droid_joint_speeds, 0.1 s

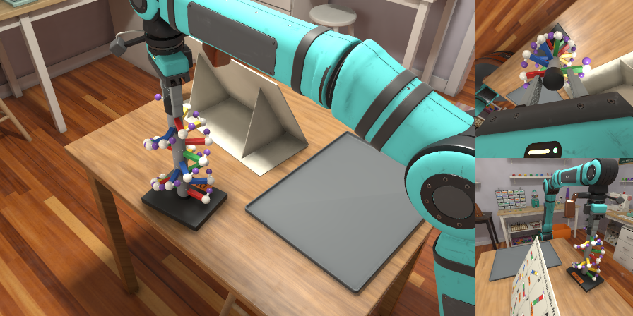R joints -16 16 72 0 93 111, 787 205 1041, -1 0 -100, 100 -10 -1, 50. Camera 107 462 1524, 64 -39 -66, -52 -86 0

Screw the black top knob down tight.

[0.00, 0.00, 0.01, 0.01, 0.00, -1.94, 0.55]
